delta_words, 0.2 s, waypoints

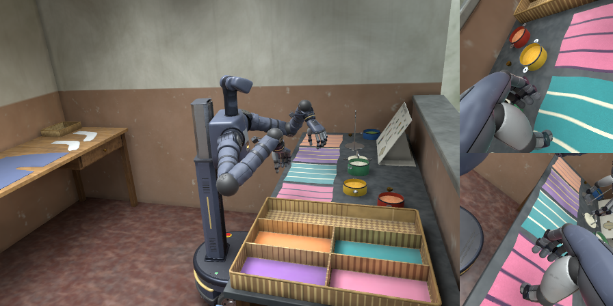R 179 697 1641, 0 100 0, 35 0 94, 50, tips 15 15 124, 21 79 125, 4 79 125, -12 80 122, -27 82 109. L 406 686 1890, 0 100 0, -43 0 90, 50, tips 15 -14 124, 21 -79 125, 4 -80 125, -12 -80 122, -27 -82 109. Base. Camera 1630, -3 34 94, 100 8 0

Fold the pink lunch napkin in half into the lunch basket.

R right 4 down 8 away 1t500500500i500500500m500500500r500500500l500500500 L left 5 down 9 near 29 cw 4t500500500i500501500m500500500r500500500l500500501 B500500500
